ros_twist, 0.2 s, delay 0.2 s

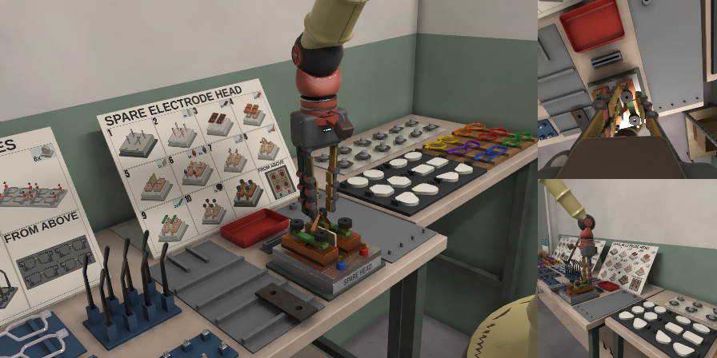R 626 78 925, 0 0 -100, 19 -98 0, 32. Base. Camera -192 401 1342, 89 -25 -38, -29 -96 -5

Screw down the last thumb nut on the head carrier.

twist: {linear: {x: 0.000, y: 0.000, z: 0.000}, angular: {x: 0.00, y: 0.00, z: 0.00}}
gripper: {position: 0.015}
cmd_vel: {linear: {x: 0.000, y: 0.000}, angular: {z: 0.00}}
